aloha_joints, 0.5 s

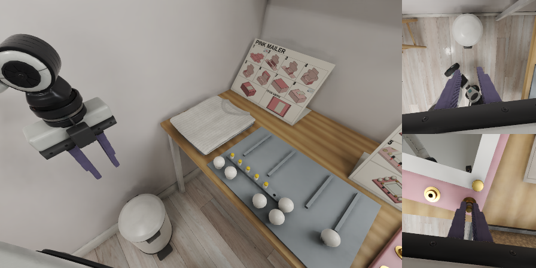R joints 38 94 -80 52 -59 60 -101, 212 -765 48, 0 0 -100, 79 -61 0, 13. L joints 101 77 -93 133 97 -94 -64, 319 303 224, 0 0 -100, 86 -51 0, 36. Torso joints 378. Base. Camera 148 19 588, 67 16 -73, 23 -97 0
[1.770, 1.351, -1.627, 2.325, 1.697, -1.642, -1.123, 0.28, 0.662, 1.638, -1.390, 0.916, -1.032, 1.053, -1.771, 0.10, 0.378, 0.000, 0.000, 0.000]

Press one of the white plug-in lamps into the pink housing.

[1.769, 1.350, -1.627, 2.325, 1.696, -1.641, -1.122, 0.28, 0.665, 1.637, -1.383, 0.913, -1.041, 1.061, -1.768, 0.24, 0.379, 0.000, 0.000, 0.000]
